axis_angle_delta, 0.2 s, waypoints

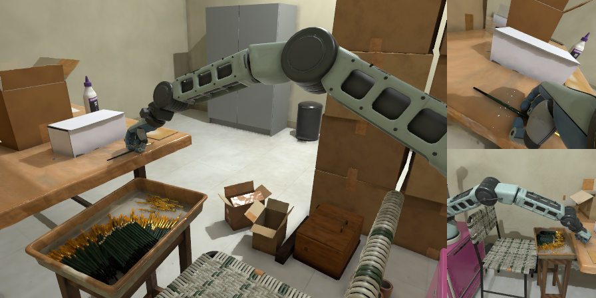R 1181 -64 717, 0 34 -94, 100 2 0, 8, tips 15 24 90, 15 54 91, 5 37 63, -8 34 56, -18 33 50. Camera 465 446 1069, 54 -75 -38, -81 -59 0

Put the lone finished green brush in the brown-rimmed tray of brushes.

position: 0.0 0.0 -0.4; rotation: -0.03 0.97 0.26 0.2; gripper: 0.3; thumb: 0.0 0.4 0.1; index: 0.1 -0.4 0.1; middle: 0.0 0.0 0.0; ring: 0.0 0.0 0.0; little: 0.0 0.0 0.0
